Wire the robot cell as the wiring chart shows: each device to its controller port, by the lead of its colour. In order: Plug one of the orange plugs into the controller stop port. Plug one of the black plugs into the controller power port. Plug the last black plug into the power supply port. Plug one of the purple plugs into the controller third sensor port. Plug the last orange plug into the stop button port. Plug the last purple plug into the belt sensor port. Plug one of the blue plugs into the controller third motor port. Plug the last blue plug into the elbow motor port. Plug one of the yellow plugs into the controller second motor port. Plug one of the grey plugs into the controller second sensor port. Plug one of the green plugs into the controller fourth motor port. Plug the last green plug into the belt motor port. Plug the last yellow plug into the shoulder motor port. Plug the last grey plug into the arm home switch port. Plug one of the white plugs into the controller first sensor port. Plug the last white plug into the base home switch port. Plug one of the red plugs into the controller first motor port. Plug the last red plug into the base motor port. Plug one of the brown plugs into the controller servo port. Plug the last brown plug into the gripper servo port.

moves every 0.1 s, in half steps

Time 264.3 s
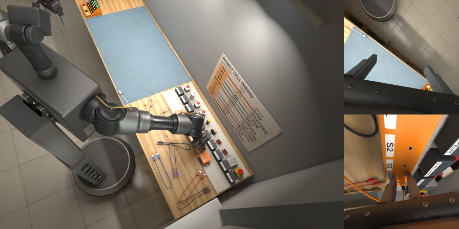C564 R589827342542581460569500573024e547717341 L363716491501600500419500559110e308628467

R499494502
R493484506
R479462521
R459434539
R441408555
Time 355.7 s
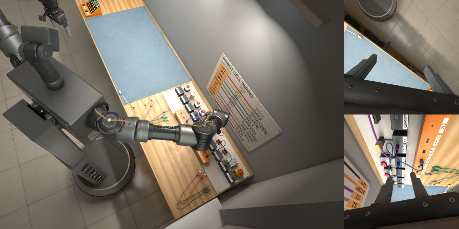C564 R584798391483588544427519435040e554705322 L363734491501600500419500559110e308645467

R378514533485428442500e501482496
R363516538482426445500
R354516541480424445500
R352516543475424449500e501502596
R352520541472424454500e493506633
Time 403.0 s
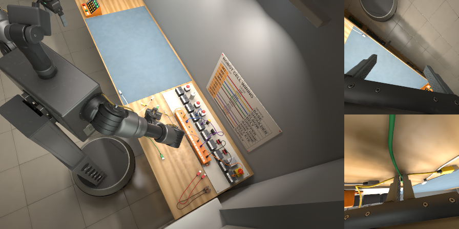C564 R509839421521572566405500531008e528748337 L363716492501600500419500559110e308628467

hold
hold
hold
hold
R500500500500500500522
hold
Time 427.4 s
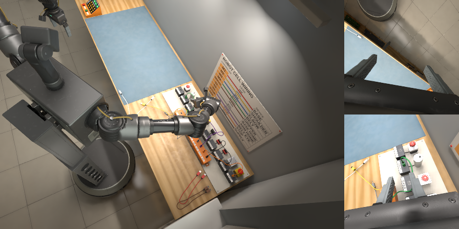C564 R571798426468574559592510537040e552717342 L363734491501600500419500559110e308645467

R440490501464546554500
R412506507456556563500
R396510507451560562500
R381510508448562563500
R375508507445562562500
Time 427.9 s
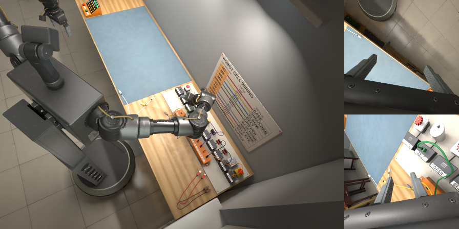C564 R550798427456575549580557484040e551720341 L363734491501600500419500559110e308645467

R369510509443562560500
R372510510440562557500
R372510510437562556500
R372510510437560554500
R371510508434560553500e482540530
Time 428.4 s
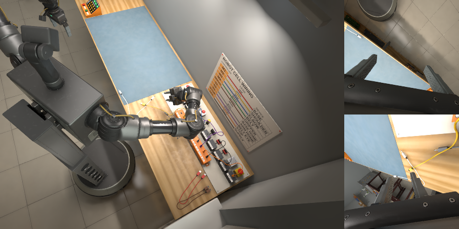C564 R520801429443573538525559424040e548730344 L363734492501600500419500559110e308645467

R374510510431558549500
R384512509432554545500
R396518507436550539500
R414536506449540532500
R437558504462530521500
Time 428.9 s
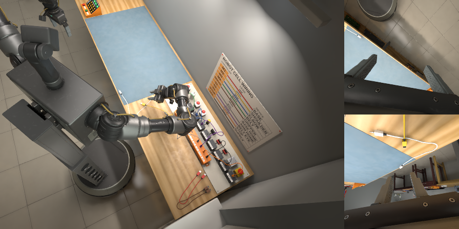C564 R493805431433568528473512404040e542741352 L363734492501600500419500559110e308645467

R459580502477516513500
R478586502488508508500
R490572501
R498550501
R500524500
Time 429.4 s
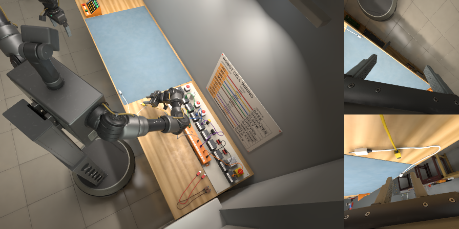C564 R487822432430567525466499406040e535750357 L363734492501600500419500559110e308645467

hold
hold
hold
hold
R496510501499500498487
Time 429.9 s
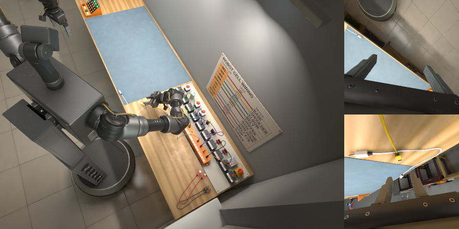C564 R487823432430567525465499406040e535750357 L363734492501600500419500559110e308645467

R492524502
R487540504
R485548504502500499500
R485554504
R488554503
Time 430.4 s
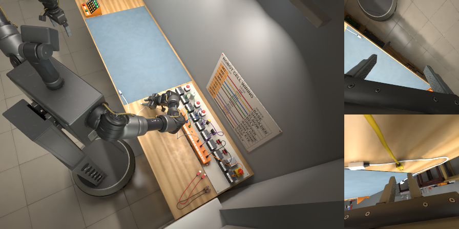C564 R484833433430567526466500406027e531755360 L363734492501600500419500559110e308645467

R494546502
R496534501
R498520501
hold
R502500499
R502498499500500500473
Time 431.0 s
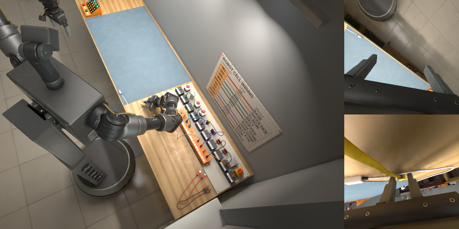C564 R483839433431567526466500406027e527758363 L363734492501600500419500559110e308645467

hold
R500500500
hold
hold
hold
R500486500
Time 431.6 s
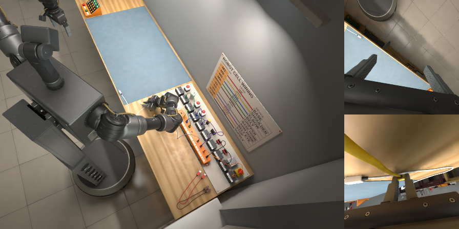C564 R483839433430567526466500406015e527758363 L363734492501600500419500559110e308645467

R500466500
R502430501
R504404501501498498500
R516396506505496488500
R526408509508492477500
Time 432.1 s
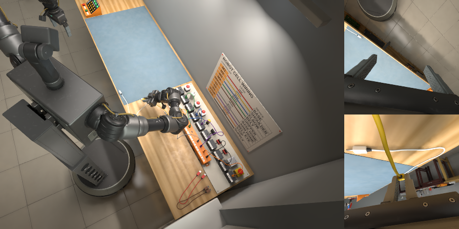C564 R485821433434570526467504406015e534751358 L363734491501600500419500559110e308645467

R543430519512488461500
R557448525513482446500e530430523
R578456531514476427500
R592454536515472416500
R607452544513468409500
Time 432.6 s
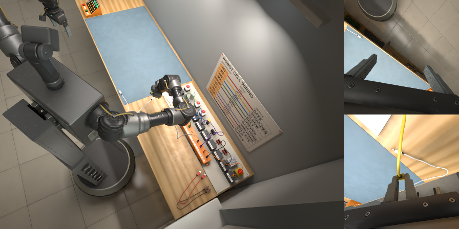C564 R502808440473592528492526404015e541735364 L363734492501600500419500559110e308645467

R618456547507466408500
R633460557500464406500
R645466562495464406500
R651476566492470415500
R649484567489474426500
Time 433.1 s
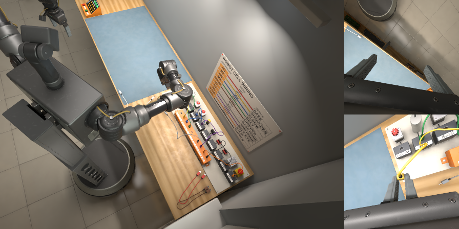C564 R535800454533590527536514408015e536720381 L363734492501600500419500559110e308645467

R629496556490482445500
R600512544493488460500e468498541
R567540528497494476500
R539564518
R515584508
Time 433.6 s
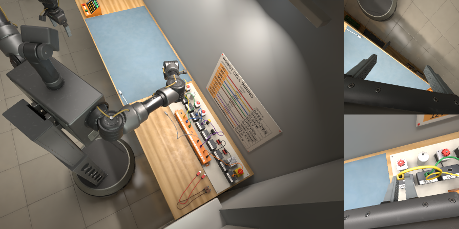C564 R553807463552581526544500410015e528721390 L363734492501600500419500559110e308645467

R505588503
R500574500
R499550498
R498524499
hold
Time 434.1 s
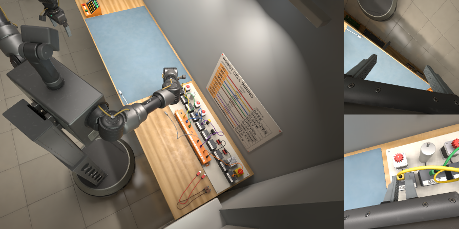C564 R553820463552581526545500410015e524730392 L363734492501600500419500559110e308645467

hold
hold
R499508498498498501500
R499512498
R498516501
R500514500
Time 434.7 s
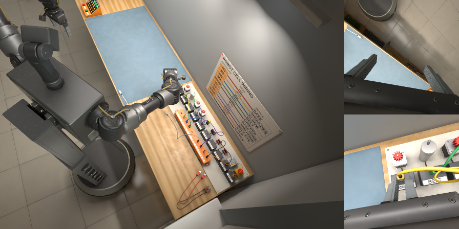C564 R553822463552581526545500411015e523731392 L363734492501600500419500559110e308645467

R500516500
R500514500
hold
hold
hold
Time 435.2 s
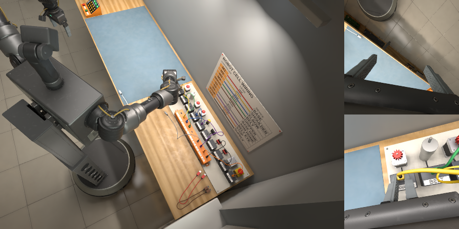C564 R553824463552581526545500411015e522733392 L363734491501600500419500559110e308645467

R500514500
R500522500
R500528500
R500530500
hold
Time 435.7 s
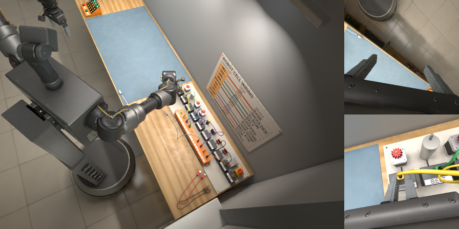C564 R553827463553580527545500411015e520735393 L362734491501600500419500559110e308645467

R500520500
R499510498
R499502498
R499500498
R500498500
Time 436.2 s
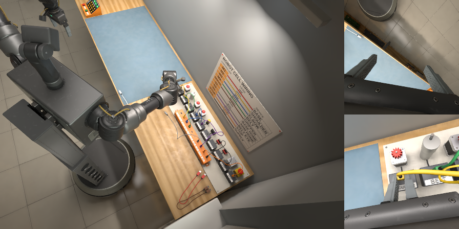C564 R553827463552581526545500411015e521735392 L363734492500600500419500559110e308645467

hold
hold
hold
hold
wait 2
R498496499
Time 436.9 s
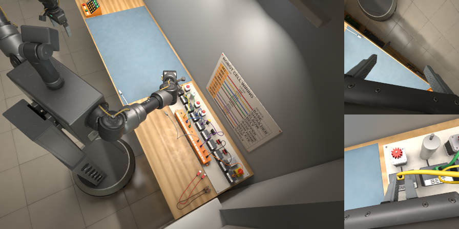C564 R553827463552581526545500411015e521735392 L363734492501600500419500559110e308645467

hold
hold
hold
hold
R499496498500500500510
R499496498500500500509
